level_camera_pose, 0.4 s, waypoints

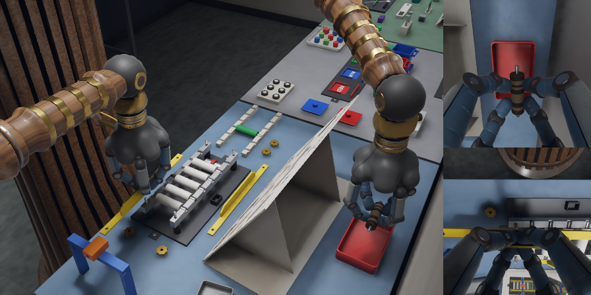R -194 707 735, 0 100 0, 97 0 22, 5, tips 0 -12 178, 12 -1 178, -1 12 178, -12 0 178. L 307 713 643, 4 100 -3, 97 -3 23, 28, tips 0 24 177, 23 0 177, 0 -23 177, -22 3 176. Base. Camera 827, -2 63 77, 100 3 0
R452677434500600500597500522005t500500500i500500500m500500500r500500500 L577678411504600497597497523028t500500500i500500500m500500500r500500500 B500500500

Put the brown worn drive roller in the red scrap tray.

R452677434500600500597500522000t499513492i487507492m507486492r516490490 L577690411505600497597496523013t500489494i489509494m493511494r513495493
